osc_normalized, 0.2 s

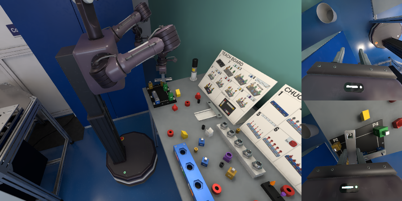R 406 66 122, 0 0 -100, -24 -97 0, 27. L 323 534 142, -1 0 -100, -43 -90 0, 46. Base. Camera 180 -795 707, 10 74 -66, 97 -22 -11

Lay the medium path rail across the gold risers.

[-0.125, 0.205, -0.003, 0.003, -0.009, 0.204, 1.00, 0.000, 0.000, 0.000, 0.000, 0.000, 0.000, 0.17, 0.000, 0.000, 0.000]
